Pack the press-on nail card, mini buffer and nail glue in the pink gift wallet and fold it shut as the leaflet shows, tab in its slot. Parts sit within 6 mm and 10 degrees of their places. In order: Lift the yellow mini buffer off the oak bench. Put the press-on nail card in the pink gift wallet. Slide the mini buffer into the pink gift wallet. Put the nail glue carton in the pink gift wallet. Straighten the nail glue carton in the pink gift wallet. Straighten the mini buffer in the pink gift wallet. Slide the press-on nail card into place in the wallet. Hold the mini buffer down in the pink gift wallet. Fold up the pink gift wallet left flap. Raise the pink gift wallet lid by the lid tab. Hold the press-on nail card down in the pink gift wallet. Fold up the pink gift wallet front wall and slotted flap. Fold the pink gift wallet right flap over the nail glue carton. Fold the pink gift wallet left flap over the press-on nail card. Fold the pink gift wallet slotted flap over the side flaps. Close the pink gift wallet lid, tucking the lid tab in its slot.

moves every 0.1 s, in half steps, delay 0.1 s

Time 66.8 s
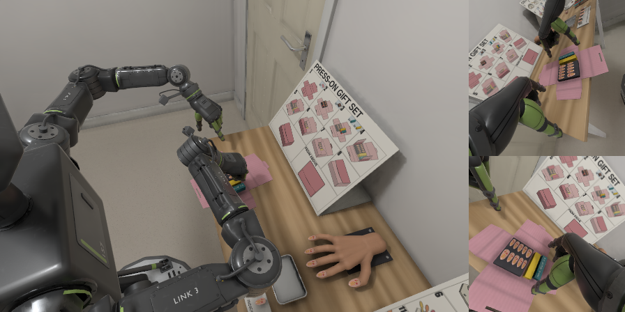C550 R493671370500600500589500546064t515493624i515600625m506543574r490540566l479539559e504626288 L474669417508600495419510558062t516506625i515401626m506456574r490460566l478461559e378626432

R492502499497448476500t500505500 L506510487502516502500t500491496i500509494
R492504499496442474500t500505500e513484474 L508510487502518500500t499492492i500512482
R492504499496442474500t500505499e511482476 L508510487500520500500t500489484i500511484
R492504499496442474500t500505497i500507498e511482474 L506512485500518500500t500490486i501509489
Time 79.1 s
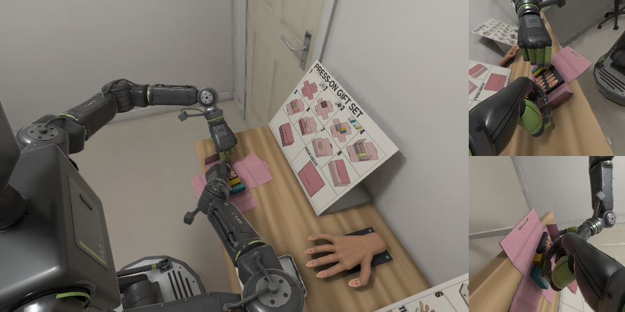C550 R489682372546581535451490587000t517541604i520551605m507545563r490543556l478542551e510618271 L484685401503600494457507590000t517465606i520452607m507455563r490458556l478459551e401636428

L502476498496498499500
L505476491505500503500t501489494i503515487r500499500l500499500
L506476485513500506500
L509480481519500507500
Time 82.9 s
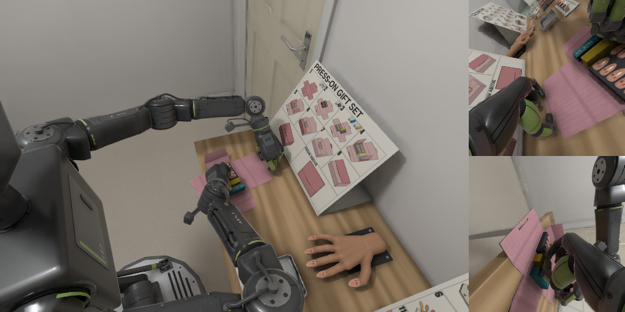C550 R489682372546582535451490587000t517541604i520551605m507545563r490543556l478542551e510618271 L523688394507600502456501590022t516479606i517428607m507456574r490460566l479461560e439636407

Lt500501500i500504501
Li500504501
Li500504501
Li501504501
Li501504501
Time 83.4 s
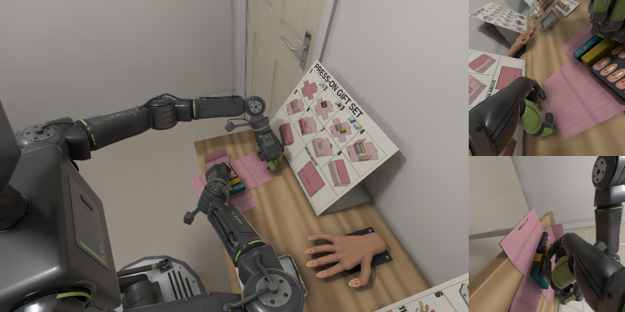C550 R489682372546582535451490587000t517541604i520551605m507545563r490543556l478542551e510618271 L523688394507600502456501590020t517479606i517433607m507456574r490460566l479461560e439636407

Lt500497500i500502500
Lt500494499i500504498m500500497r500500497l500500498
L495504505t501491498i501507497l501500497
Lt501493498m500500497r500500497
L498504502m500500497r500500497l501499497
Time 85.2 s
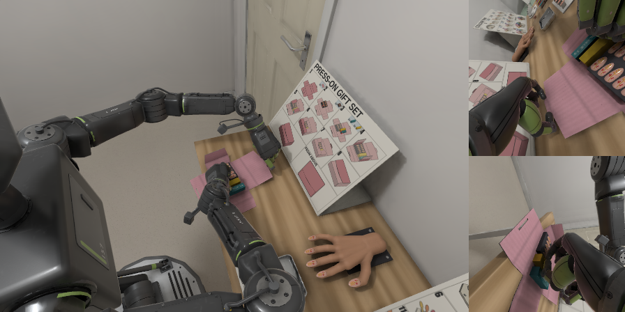C550 R489682372546582535451490586000t517541604i520551605m507545563r490543556l478542551e510618271 L523683394523597511456500590018t516477607i517432608m507455563r490457556l478458551e430635415

L483470494511500476500
L479470493511500476500
L477470491513500476500
L474472489513500474500e451490527
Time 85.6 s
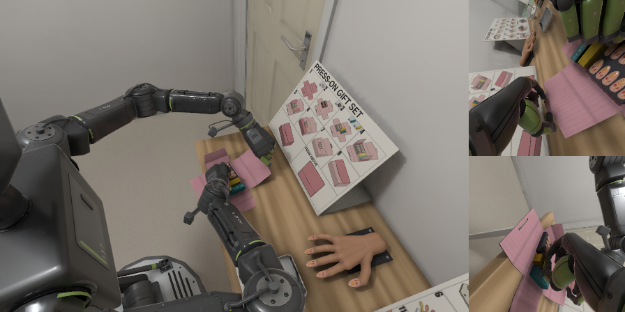C550 R489682372546582535451490586000t517541604i520551605m507545563r490543556l478542551e510618271 L521676393539590519456500590018t516477607i517432608m507455563r490457555l478458550e421635421

L472474488511500474500
L472476488511500476500
L477482491510500483500
L487490494505500491500
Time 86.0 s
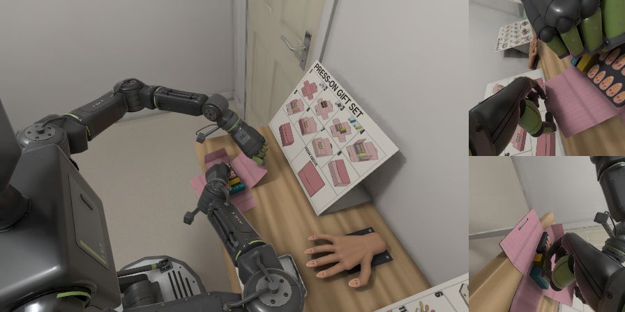C550 R489682372546582535451490586000t517541604i520551605m507545563r490543556l478542551e510618271 L516669391556578527456500590018t516477607i517432608m507455563r490457555l478458550e411633426

L494496497501500496500
hold
hold
Lt500496498i501507497
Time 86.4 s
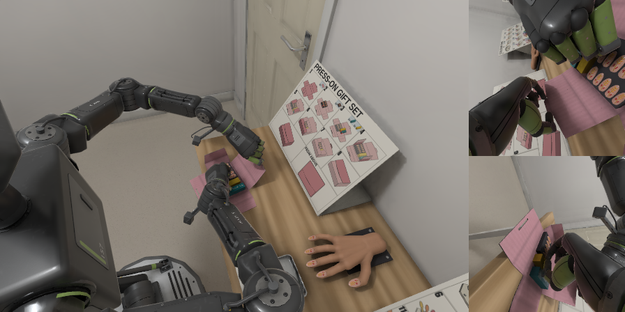C550 R489682372546582535451490586000t517541604i520551605m507545563r490543556l478542551e510618271 L515668390560575529456500590018t516477607i517432608m507455563r490457555l478458550e408633427

Lt500499499i500502499
Lt500501500i500499500
Lt500504500i500497500
Lt499506500i499494500m500500501
Lt500504500i499494500m500501505r500501502l500501501
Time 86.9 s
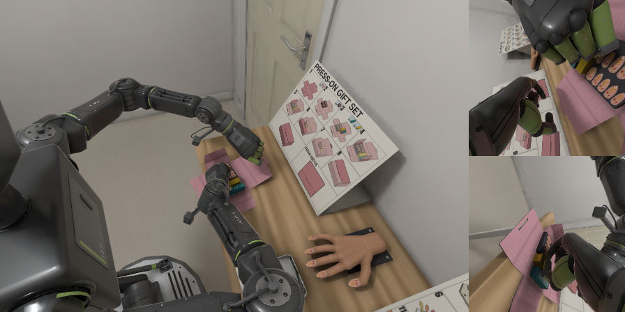C550 R489682372546582535451490586000t517541604i520551605m507545563r490543556l478542551e510618271 L515668390559575529456500590022t516479607i517430608m507455563r490457555l478458550e408633427

Lm500500506r500502506l501502505
Lm500500506r500502504l500501504
L502500500498498502500m500500506r500502506l501501506
L506498503491490505500m500501505r500501505
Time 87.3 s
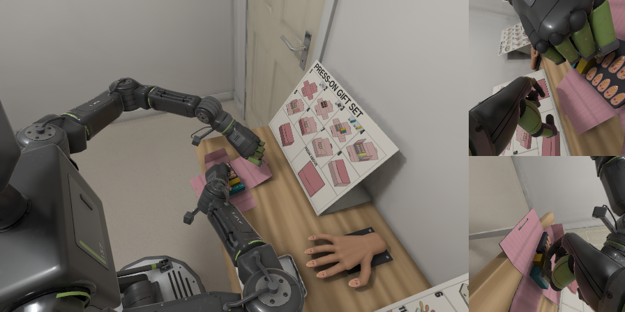C550 R489682372546582535451490586000t517541604i520551605m507545563r490543556l478542551e510618271 L515668390559575529456500590027t516482607i516425608m507456570r490459560l478460555e408633427

L513498504481482511500l501501504
L515498506478480513500r500500502l500500502
L515498504478482513500r500500501
L510498503487488508500r500500501
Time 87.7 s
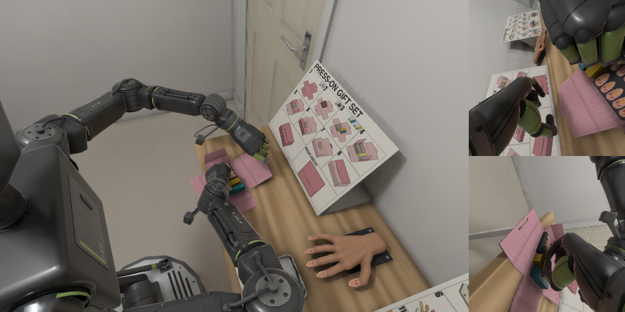C550 R489682372546582535451490586000t517541604i520551605m507545563r490543556l478542551e510618271 L517668391550583525445508583026t516482607i516425608m507457574r490460565l478461559e411633426

L504498501494494503500
hold
L500500500
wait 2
L504504501489474510500t501495499i501505499
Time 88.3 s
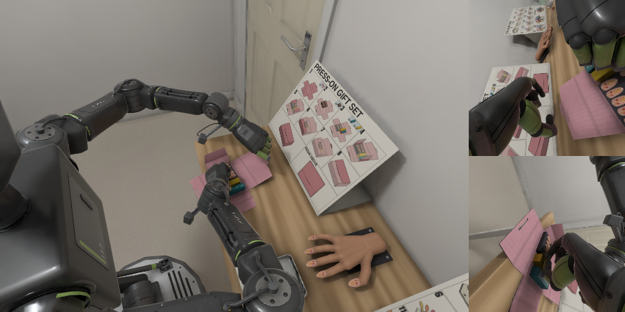C550 R489682372546582535451490586000t517541604i520551605m507545563r490543556l478542551e510618271 L518668392547586523441511580026t516482607i516425608m507457574r490460566l478461559e412634425

L508508501478446519500
L510510503475438522500i501505500
L509512505475436524500t500498500i500504500
L509512507475436524500
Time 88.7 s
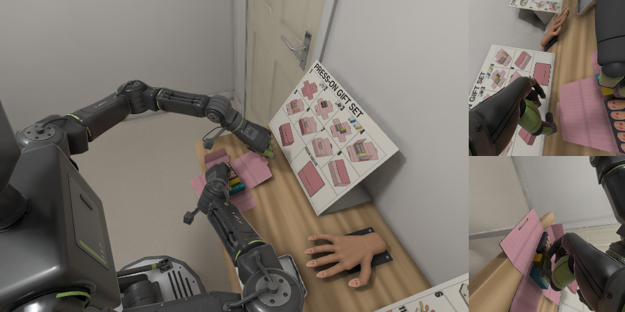C550 R489682372546582535451490586000t517541604i520551605m507545563r490543556l478542551e510618271 L519670392529593523418512556019t517477606i517430607m507457574r490460566l478461559e416634424

L511510507475436522500t500498500i500501500
L509512507475436524500i501503499e539494478
L507514507477438523500i500500501
L507522507481448523500t500497499i500504499m500500499r500500499l501500499
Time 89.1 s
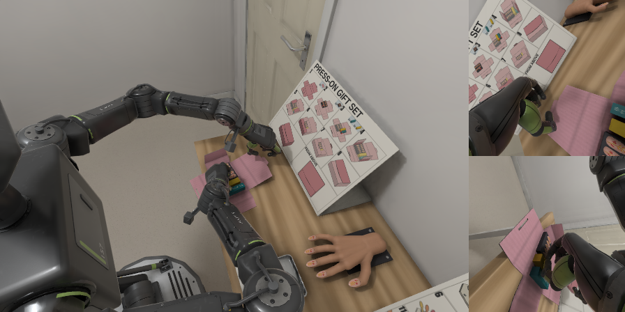C550 R489682372546582535451490586000t517541604i520551605m507545563r490543556l478542551e510618271 L520674394503599511400502509015t517475606i517433607m507457574r490460566l478461559e424634420

L507532505483460525500t500499500i499499500m500500501r500500501l501500500
L505536503491478519500r500500501
L502536500496492515500t500501501
L500536498498500512500
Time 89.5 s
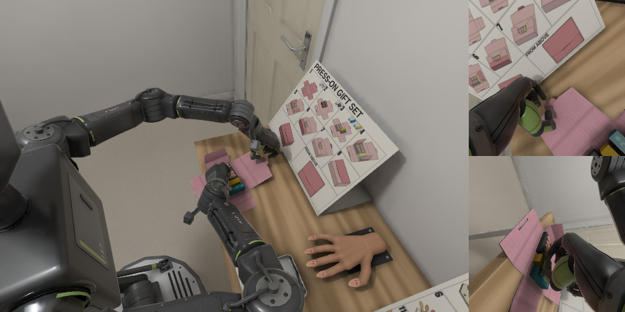C550 R489682372546582535451490586000t517541604i520551605m507545563r490543556l478542551e510618271 L520680395485599497403485480014t517473606i517433607m507457574r490460566l479461559e431635414

L500530498497500510500
L494520497499500508500
L487510494500500500500
L487508496505500477500
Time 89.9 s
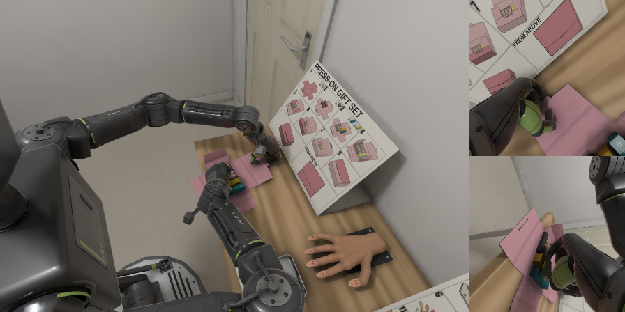C550 R489682372546582535451490586000t517541604i520551605m507545563r490543556l478542551e510618271 L520687394477597495405476479014t517474606i517432607m507457575r490460567l479461559e434637412

L490510497508500458500i500501500
L492508497507500465500
L496506499504502483500
Lt501502501i501504499
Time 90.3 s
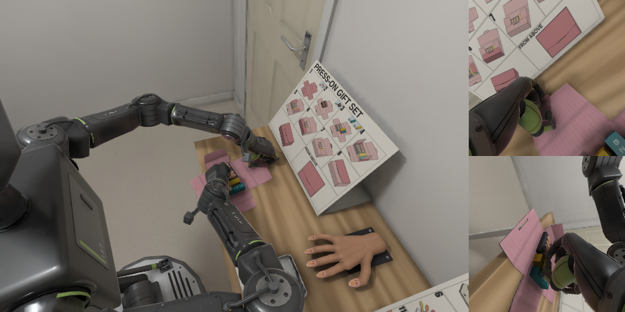C550 R489682372546582535451490586000t517541604i520551605m507545563r490543556l478542551e510618271 L519688394499600500402499479015t517473605i517429608m507457575r490460567l479461559e424642417

L498502500500500498500t501503501
hold
Lt501503502
Li500503499
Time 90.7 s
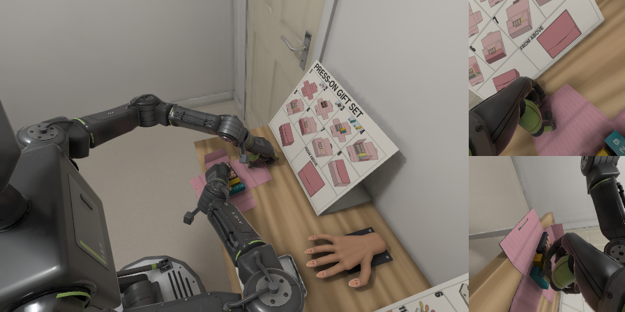C550 R489682372546582535451490586000t517541604i520551605m507545563r490543556l478542551e510618271 L519688394500600500402500479015t517474605i517431608m507457575r490460567l479461559e424642417

hold
Li500503498
L494502499501500494500
L489500495504500483500
